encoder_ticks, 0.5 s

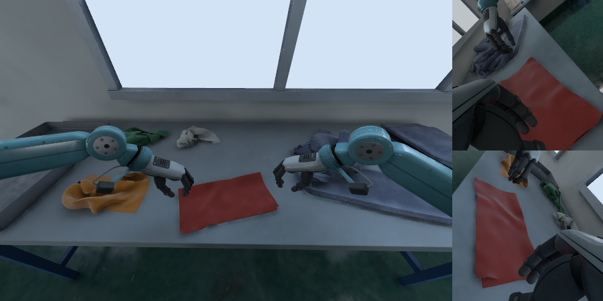R joints 64 58 -48 117 84 -67 -12, 486 -191 82, 2 3 -100, 47 88 4, 24, tips 15 27 124, 21 66 126, 4 67 125. L joints 108 56 -102 114 107 -47 -27, 464 145 77, -3 -3 -100, -22 97 -2, 21, tips 15 -29 124, 21 -65 125, 4 -65 125. Torso joints 203. Base. Head 0 40. Camera 199 0 466, 77 0 -64, 0 -100 0
2780,2708,1505,3380,3005,1282,1906,24,15,27,124,21,66,126,4,67,125,3274,2686,887,3350,3270,1518,1745,21,15,-29,124,21,-65,125,4,-65,125,203,0,0,2048,2048,2503

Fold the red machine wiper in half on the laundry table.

2801,2720,1499,3379,3012,1281,1927,31,15,24,124,21,70,126,4,70,125,3280,2680,900,3320,3273,1503,1729,82,15,3,125,21,-97,126,4,-97,125,205,0,0,2048,2048,2503
